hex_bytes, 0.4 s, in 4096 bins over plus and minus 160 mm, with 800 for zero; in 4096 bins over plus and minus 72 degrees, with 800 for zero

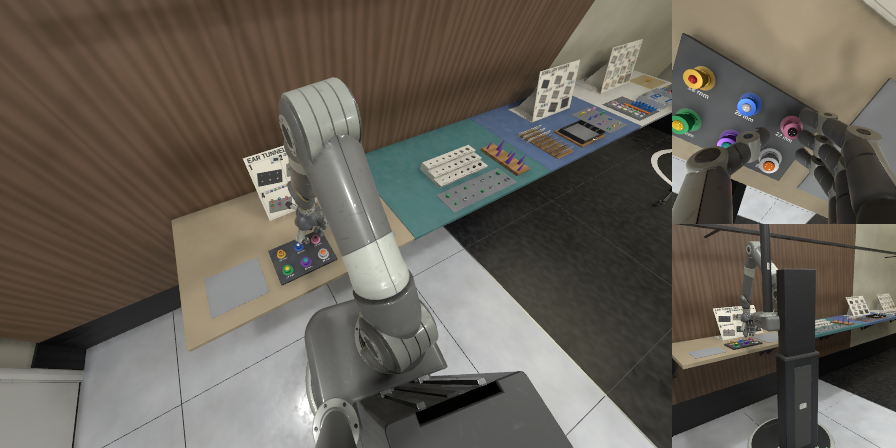R -103 798 506, 0 100 1, 57 -1 82, 37, tips 0 -31 176, 30 28 178, 0 29 179, -30 28 178. Base. Camera 871, 0 82 57, 100 0 0

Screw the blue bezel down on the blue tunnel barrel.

8B76CB7FC801801271C21800800800800800800800800800800800800800800800
